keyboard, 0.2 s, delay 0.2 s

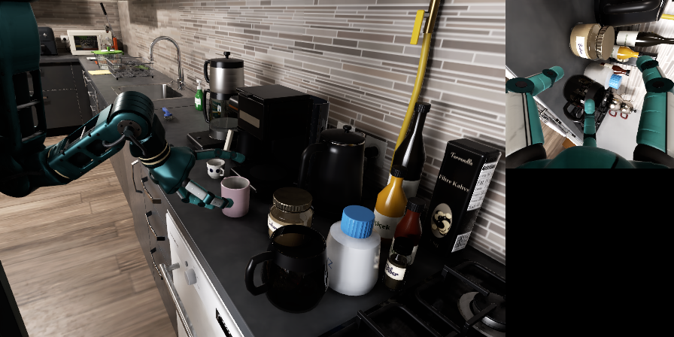R -52 341 602, 80 56 19, 59 -72 -36, 99, tips 0 -54 153, 73 42 153, -31 18 153. Camera 1407, 1 42 91, 100 -3 0

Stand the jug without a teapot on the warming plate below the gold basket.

> d4 f13 s48 k7 q2 j1 x8 thumb 0 7 0
